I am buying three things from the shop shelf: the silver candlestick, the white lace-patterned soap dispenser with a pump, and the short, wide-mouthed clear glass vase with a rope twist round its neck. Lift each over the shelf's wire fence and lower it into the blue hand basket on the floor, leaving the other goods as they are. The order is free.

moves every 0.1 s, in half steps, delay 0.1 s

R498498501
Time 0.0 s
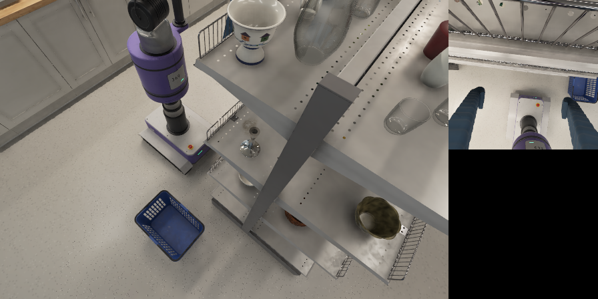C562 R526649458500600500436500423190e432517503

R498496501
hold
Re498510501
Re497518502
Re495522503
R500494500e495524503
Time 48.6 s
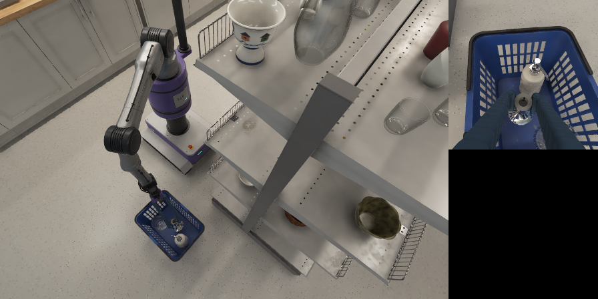C562 R426921318528587461419500442039e398721370

R501534502498498501500
R498524501
R498518501
R500512500
R502506499
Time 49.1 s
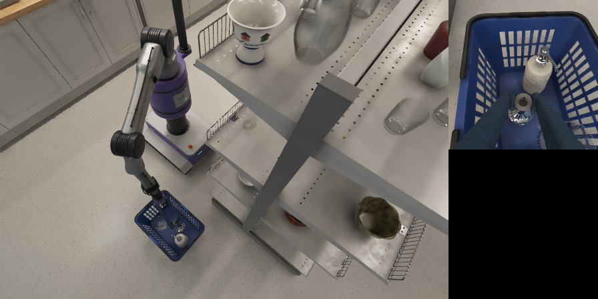C562 R427933319529588461420500440039e398732372

hold
hold
R499500503502500499540
R499500503502500499540
R499500503500500500540
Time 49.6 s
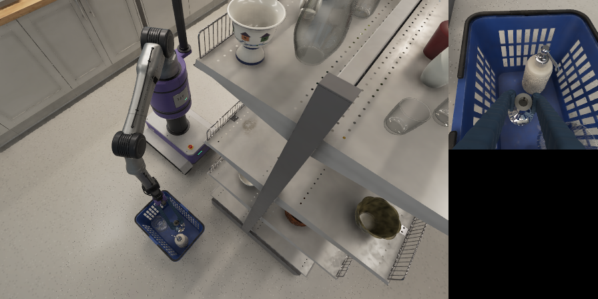C562 R427934318529588461420500440041e399734372

R500496500
hold
R500486500
R500472500
R497456499
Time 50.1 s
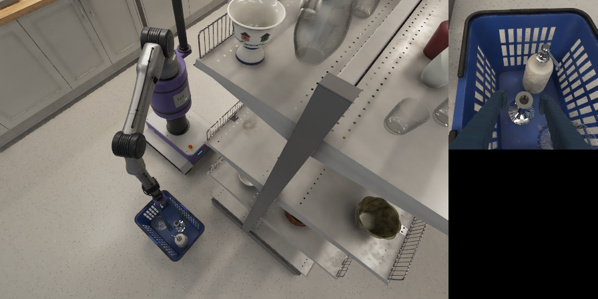C562 R427934318529588461420500440081e398733372

R495444496501502497500
R487430492499508496500
R477416484500516493500
R468404485499520491500
R461396492498520489500
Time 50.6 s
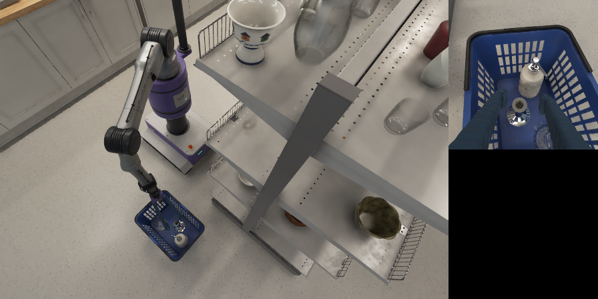C562 R424918316528586458416501446081e396718370

R462388511496512493500
R464384533
R473390557501492502500
R481400575503484505500
R488414580504480507500
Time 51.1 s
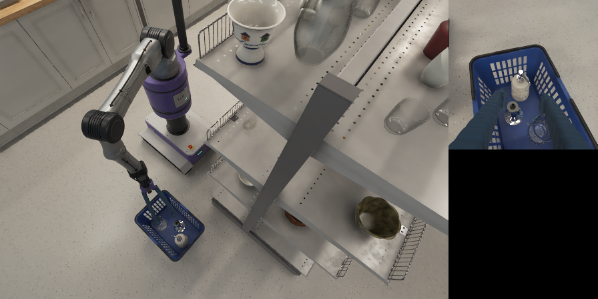C562 R414889322527584454412502453081e386691371

R491428573506480506500
R492448556507484503500
R496464537506488501500
R498482518
R500490507
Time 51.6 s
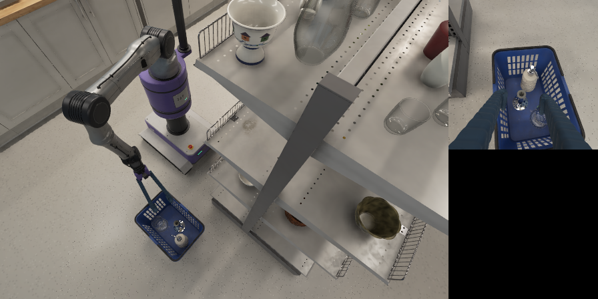C562 R412872339529587460419499441081e380672375

R501496502503498501500
hold
hold
R498498501
hold
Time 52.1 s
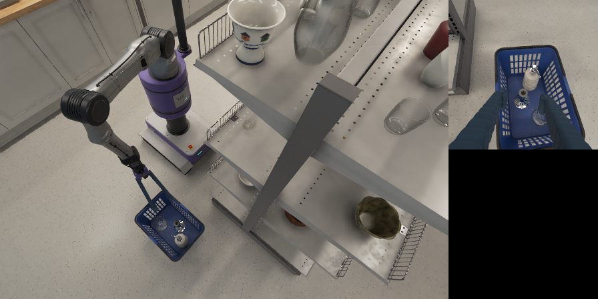C562 R412871339529588462420500440081e380670376

hold
hold
R500496500
hold
hold
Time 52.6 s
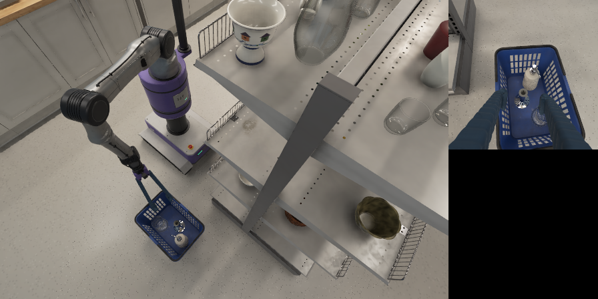C562 R412872340529588462420500440081e380671376

hold
hold
hold
hold
hold
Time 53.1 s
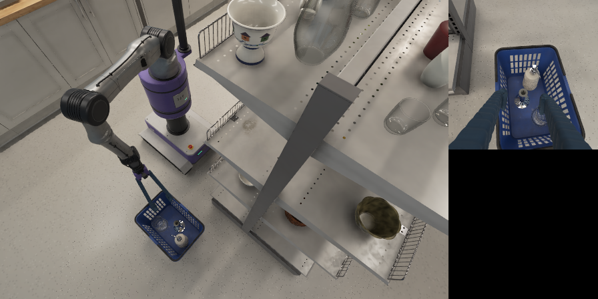C562 R412872339529588462420500440081e380670376

done
